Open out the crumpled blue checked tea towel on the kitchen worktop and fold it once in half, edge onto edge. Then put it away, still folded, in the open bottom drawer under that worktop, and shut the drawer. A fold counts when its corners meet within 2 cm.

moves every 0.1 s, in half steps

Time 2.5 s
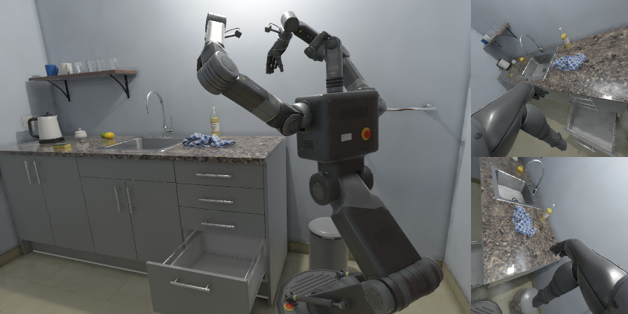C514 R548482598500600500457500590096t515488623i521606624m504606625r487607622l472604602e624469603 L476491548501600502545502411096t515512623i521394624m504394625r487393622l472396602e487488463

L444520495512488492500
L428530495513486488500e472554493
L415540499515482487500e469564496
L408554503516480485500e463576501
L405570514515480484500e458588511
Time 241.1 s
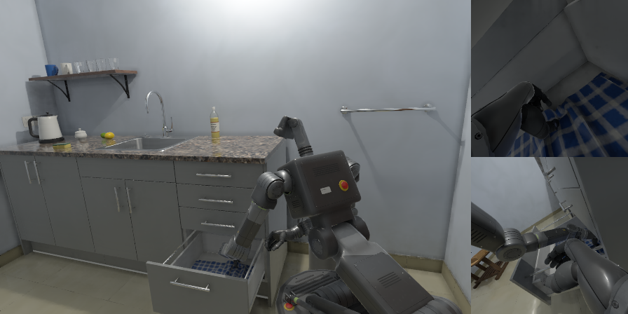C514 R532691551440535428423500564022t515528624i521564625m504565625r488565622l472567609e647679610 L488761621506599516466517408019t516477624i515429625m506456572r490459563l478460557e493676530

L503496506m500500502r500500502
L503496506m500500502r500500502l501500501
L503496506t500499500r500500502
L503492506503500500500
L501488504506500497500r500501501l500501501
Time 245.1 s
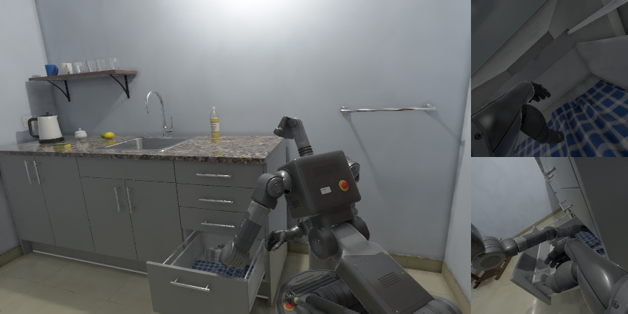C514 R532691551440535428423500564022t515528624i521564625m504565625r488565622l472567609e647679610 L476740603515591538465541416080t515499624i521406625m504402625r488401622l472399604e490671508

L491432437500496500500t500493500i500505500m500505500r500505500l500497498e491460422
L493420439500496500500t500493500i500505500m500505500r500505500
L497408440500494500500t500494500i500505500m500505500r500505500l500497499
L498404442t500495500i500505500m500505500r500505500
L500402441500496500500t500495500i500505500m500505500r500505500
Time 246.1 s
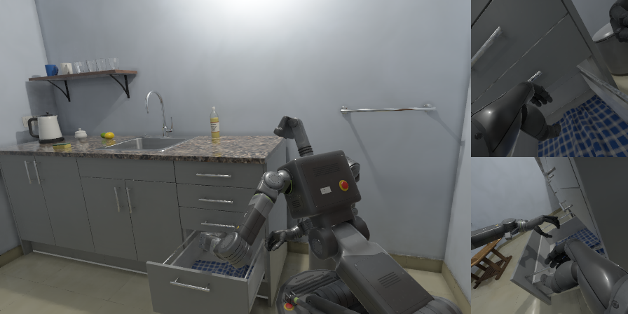C514 R532691551440535428423500564022t515528624i521564625m504565625r488565622l472567609e647679610 L474699569513591539470541414050t515485624i521422625m504417625r488417622l472396602e492640469

L497432387503498497500i500505500m500505500r500505500
L497434384503496497500t500497500i500505500m500505500r500505500
L496442379i500505500m500505500r500505500
L494450378503498500500t500497500i500505500m500505500r500505500
L494464372507498499500i500505500m500505500r500505500
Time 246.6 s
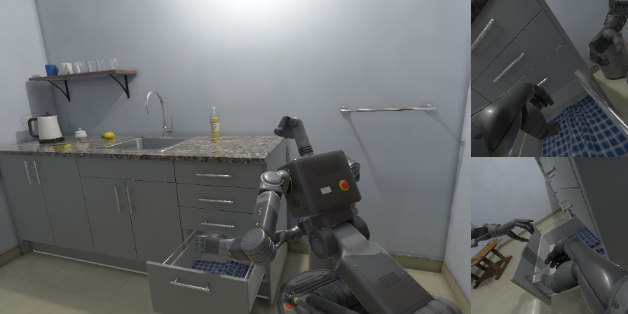C514 R532691551440535428423500564022t515528624i521564625m504565625r488565622l472567609e647678610 L473685541512590542472544414038t515481624i521430625m504425625r488425622l472396602e512630456

L495478370512498495500t500497500i500505500m500505500r500505500
L493492368516500494500t500497500i500505500m500505500r500505500
L492502367516500494500i500505500m500505500r500505500e533506497
L493510368516500494500t500497500i500505500m500505500r500505500e518514502
L496518377514500495500t500497500i500505500m500505500r500505500
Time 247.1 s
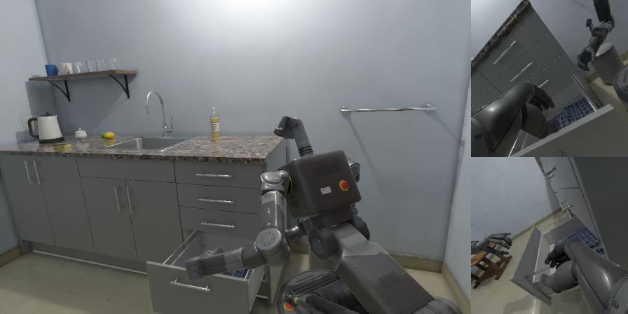C514 R532691551440535428423500564022t515528624i521564625m504565625r488565622l472567609e647679610 L472684510516584552475555420026t515477624i521438626m504433625r488433622l472396602e523629453

L498534397514500495500t500497500i500505500m500505500r500505500
L502552425513500496500t500497500i500506500m500505500r500505500
L506570462513500496500t500497500i500506500m500505500r500505500
L509580489510500496500t500497500i500506500m500505500r500505500
L510586508507500496500t500496500i500506500m500505500r500505500
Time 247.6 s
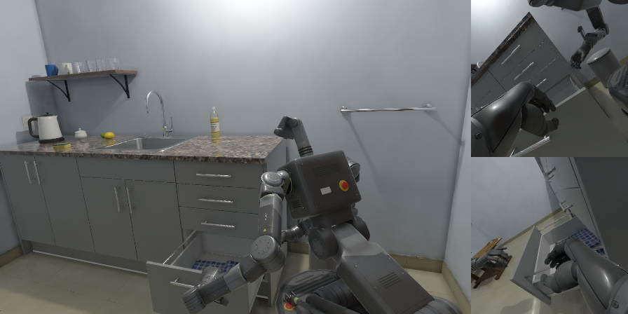C514 R532691551440535428423500564022t515528624i521564625m504565625r488565622l472567609e647679610 L472698498519577561477564427014t515473624i521446626m504441626r488440622l472396602e519638457

L511582515506500497500t500496500m500505500r500505500
L509568516504500499500t500496500m500505500r500505500
L508552512503500500500t500496500m500506500r500505500
L505532506t499496500r500505500
Lt499496500
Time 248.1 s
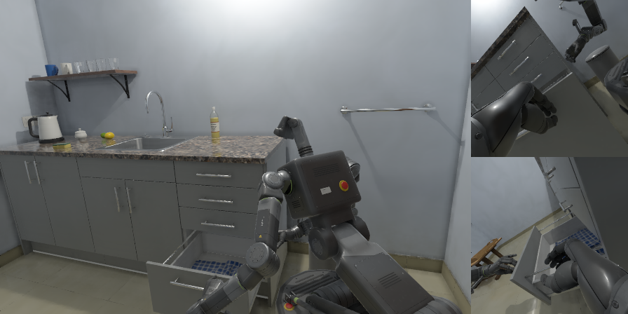C514 R532691551440535428423500564022t515528624i521564625m504565625r488565622l472567609e647679610 L474712501520575564478567429002t515467624i521450626m504449626r488448622l472396602e515648463

L500498500500500500500t500496500
Lt500496500
Lt500496500
L504498507t500496500
L509498519t500496500e515508502
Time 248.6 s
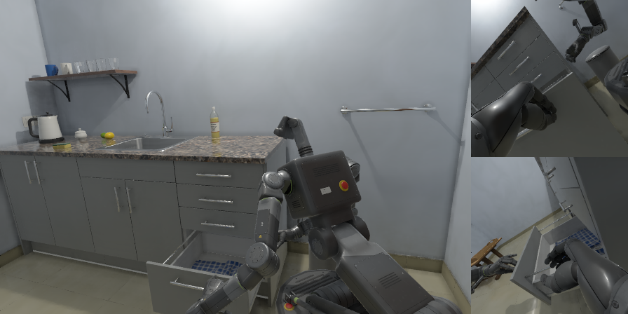C514 R532691551440535428423500564022t515528624i521564625m504565625r488565622l472567609e647679610 L474712502520574564478567429000t515462625i521449626m504449626r488449622l472396602e515648463

L513500529t500495500
L511498533t500497499i500502499m500501499
L511498533t501493497i500504498m500502499
L513498532t501492497i500505498
L514498536t501496499i500503499m500501500
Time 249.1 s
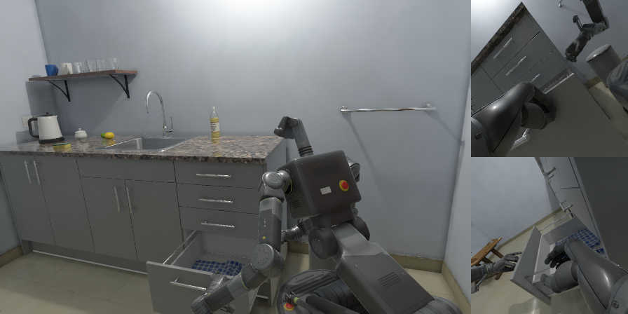C514 R532691551440535428423500564022t515528624i521564625m504565625r488565622l472567609e647679610 L477712509520575564478567429000t515459624i522449626m504453624r488449622l472396602e519649463

L517498542
L522500556i499503499m500497501
L525500566
L529500576
L529500582
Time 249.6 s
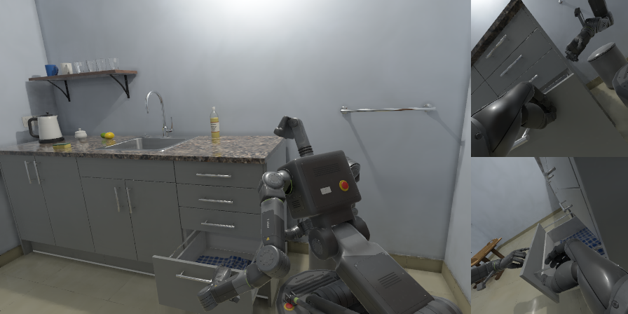C514 R532691551440535428423500564022t515528624i521564625m504565625r488565622l472567609e647679610 L482712523520575564478567429000t515460624i521449626m504453624r488449622l472396602e524651464

L532498585e524518511
L532498585e522522515
L530498583
L530498583
L530498583
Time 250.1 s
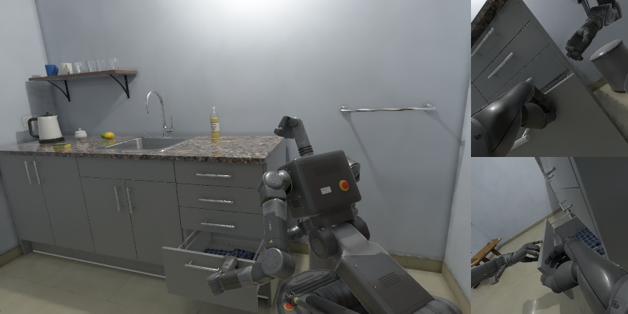C514 R532691551440535428423500564022t515528624i521564625m504565625r488565622l472567609e647678610 L489712543520575564478567429000t515459624i521449626m504453623r488449622l472396602e529655467

L530498583
L529498582
L529498582
L529500582e503528524
L530500583e503530527
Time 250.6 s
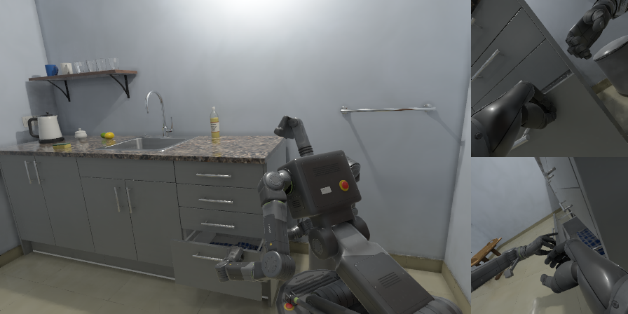C514 R532691551440535428423500564022t515528624i521564625m504565625r488565622l472567609e647679610 L495712563520574564478567429000t515459624i521449626m504453624r488449622l472396602e530660471

L530498581e500528527
L529498576e495526527
L525498569e495524527
L521498559
L516498545
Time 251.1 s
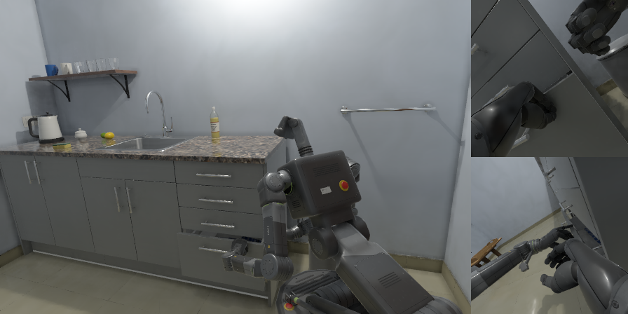C514 R532691551440535428423500564022t515528624i521564625m504565625r488565622l472567609e647679610 L501713580520574564478567429000t515459624i521449626m504453624r488449622l472396602e529666477

L513498532
L510496523
L509496522
L509498522
L510498523
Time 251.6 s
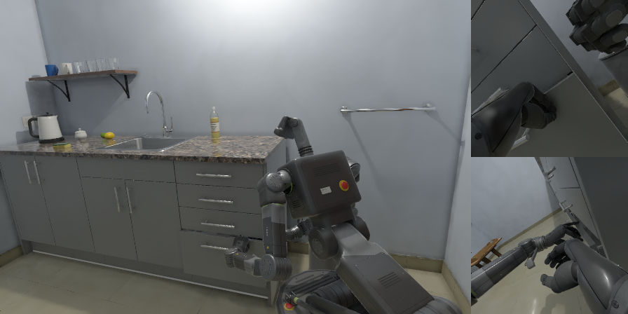C514 R532691551440535428423500564022t515528624i521564625m504565625r488565622l472567609e647679610 L503712585520574564478567429000t515459624i521449626m504454623r488449622l472396602e528668480

L509498522
L509498522
L508498517
hold
Li500503499
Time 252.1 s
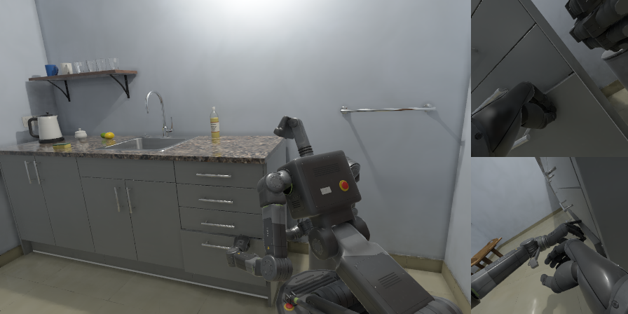C514 R532691551440535428423500563022t515528624i521564625m504565625r488565622l472567609e647679610 L504712588519573566480568430000t515459624i521449626m504453623r488449622l473398603e529670481

Lt500497498
Ll499498499
L507500510
L503500497497506500500l499498499
L497500481501506499500t500496499l499499500
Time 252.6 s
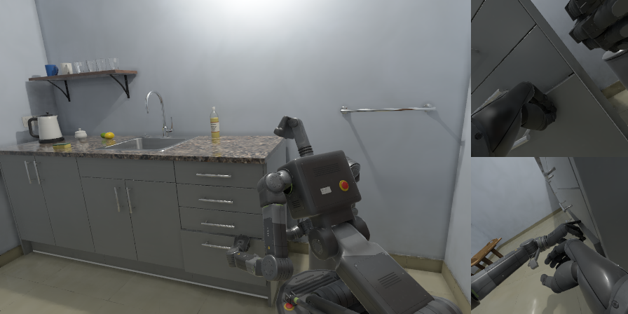C514 R532691551440535428423500564022t515528624i521564625m504565625r488565622l472567609e647679610 L504712588519572567480569431000t515460624i521449626m504453624r488449622l473399604e530670482

L491502470504506499500
L488500463506504500500l500499500
L491498473l500498499
Ll500499500
L500498497500500500500l500501500
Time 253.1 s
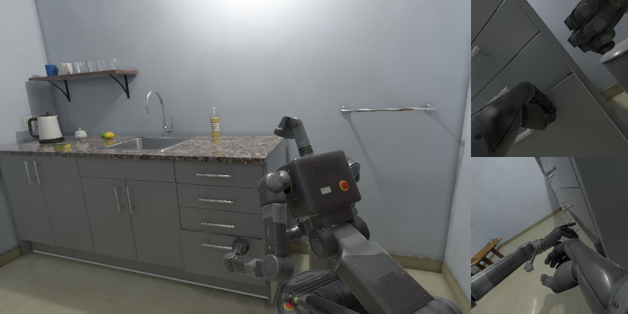C514 R532691551440535427423500563022t515528624i521564625m504565625r488565622l472567609e647679610 L502712582521570568479572433000t515459624i521449626m504451624r488449622l472397603e530669480

Ll500499500
L501498501
Ll498503502
Ll497508504
Ll497508504
L501498499l498508504
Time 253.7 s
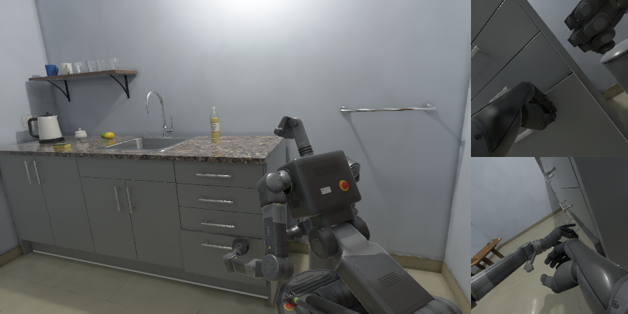C514 R532691551440535428423500564022t515528624i521564625m504565625r488565622l472567609e647679610 L502712582521570569479572434000t515459624i521449626m504451624r488449622l469403606e530669480

Ll498509503
Ll498509503
Ll499509502
Ll499509502
Ll499509502
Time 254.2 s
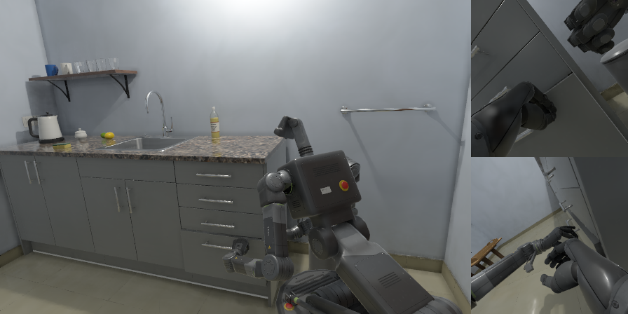C514 R532691551440535428423500564022t515528624i521564625m504565625r488565622l472567609e647679610 L502712582521570569479572434000t515459624i521449626m504451624r488449622l467417611e530669480

Ll500509501
Ll500509501
Ll501508500
Ll502508500
L501498501l503507500
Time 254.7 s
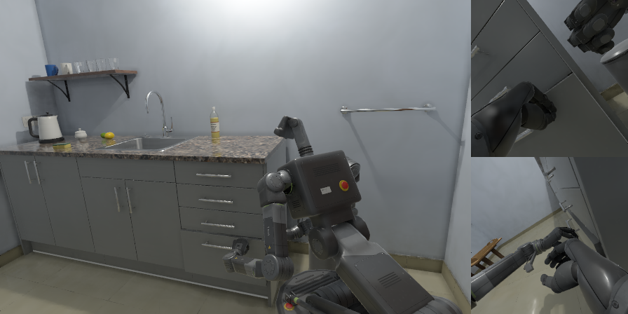C514 R532691551440535428423500564022t515528624i521564625m504565625r488565622l472567609e647679610 L502712582521570569479572434000t515459624i521449626m504451624r488449622l467431612e530669480

L504504510l504507499
L508510520l504507499
L510512526l503507499
L509508524l503507498
L509504519l502504499
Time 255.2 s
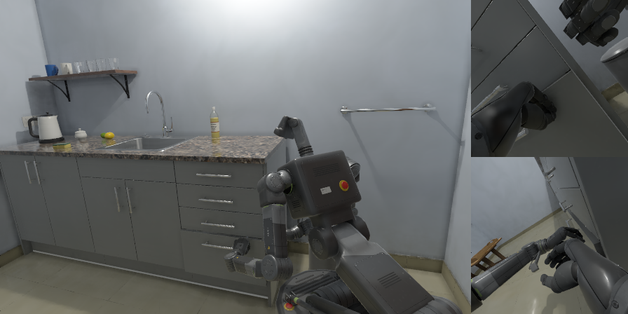C514 R532691551440535428423500564022t515528624i521564625m504565625r488565622l472567609e647679610 L504715587521570569479572434000t515459624i521449626m504451624r488449622l472443610e530671483

L508500517l501503499e504510513
L506500516l501502499e504508513
L508498517e502508511
L506498516l501501499
L508498515l501502499
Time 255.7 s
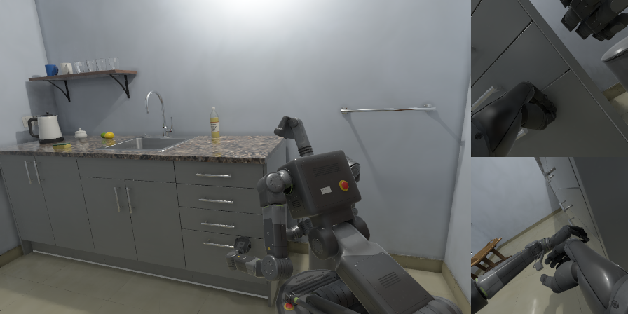C514 R532691551440535428423500564022t515528624i521564625m504565625r488565622l472567609e647679610 L505715591521570569479572434000t515459624i521449626m504451624r488449622l474447609e530673486

L505498514
L506498513l501502499
L505498509
L504498507l500501499
Ll500501499
Lm500497501
Ll501501499
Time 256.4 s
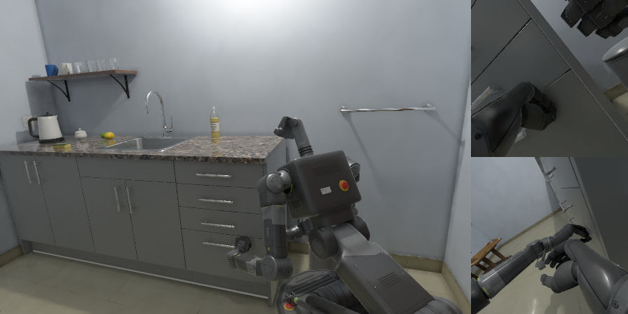C514 R532691551440535428423500564022t515528624i521564625m504565625r488565622l472567609e647679610 L506715592521570569479572434000t515460624i521451625m504454623r488449622l475450606e530673486

L499498493t500504500i500489501m500488502r500492500l498490503
L491496470t500510500i500491499m500480503r500490500l498488503
L483492448t500515501i501482501m500472503r500485500l496481502
L476488438t500515500i500484500m500475500r500485500l499487501
L473484432t500510500m500490500r500488500l500490500
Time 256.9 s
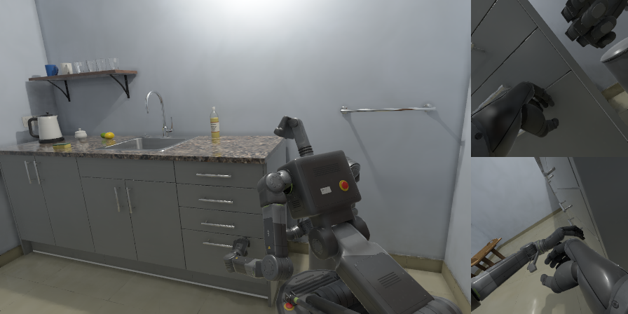C514 R532691551440535428423500564022t515528624i521564625m504565625r488565622l472567609e647679610 L502714583521570569479572434033t515476624i522431626m504424625r488431622l472430610e530670482

L472478431497500500500m499500500l501494500
L469472428496500501500m500504501e496466460
L467466425494500503500i500499500l500498500e496462460
L465462423494500503500m500501500e495460459
L467460425494502503500e490458460
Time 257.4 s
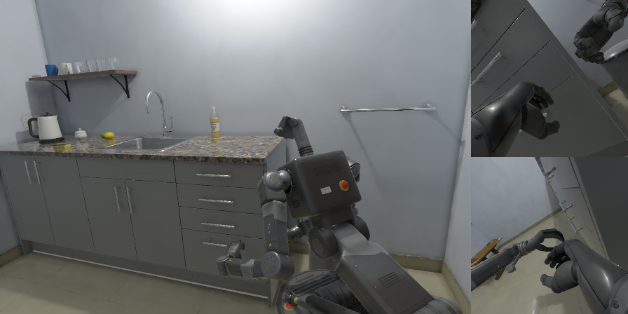C514 R532691551440535428423500564022t515528624i521564625m504565625r488565622l472567609e647679610 L494707565520573566478569431036t515479624i521428625m504427625r488427622l473425609e529661472

L470464432496502501500
L474470445496500501500
L485482463
L492490483
hold
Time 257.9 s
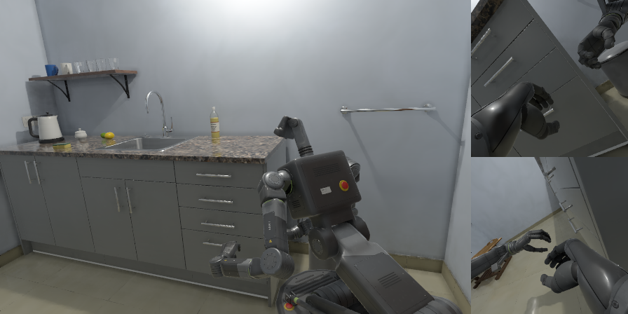C514 R532691551440535428423500564022t515528624i521564625m504565625r488565622l472567609e647679610 L489702555520574564478567429036t515479624i521427625m504427625r488427622l473425609e528655466

L500498500
hold
hold
hold
hold
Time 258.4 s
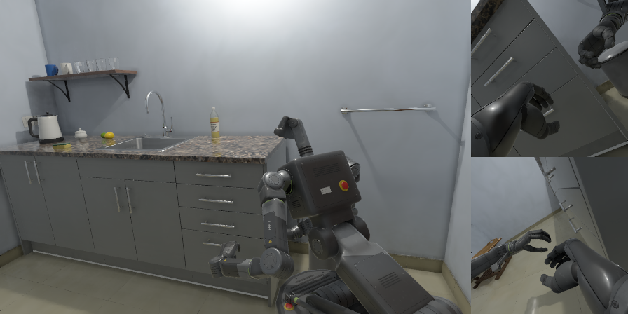C514 R532691551440535428423500564022t515528624i521564625m504565625r488565622l472567609e647679610 L489702555520574564478567429036t515479624i521427625m504427625r488427622l473425609e528655466

hold
hold
hold
hold
hold
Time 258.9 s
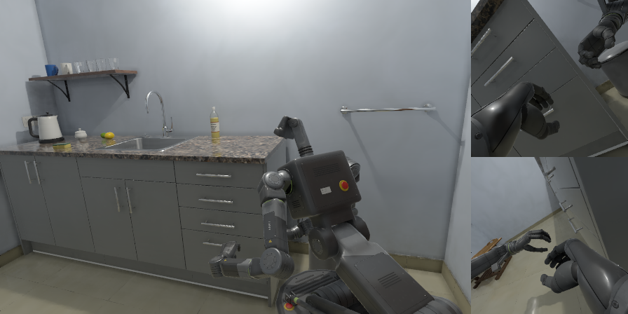C514 R532691551440535428423500564022t515528624i521564625m504565625r488565622l472567609e647679610 L489702555520574564478567429036t515479624i521427625m504427625r488427622l473425609e528655466

done
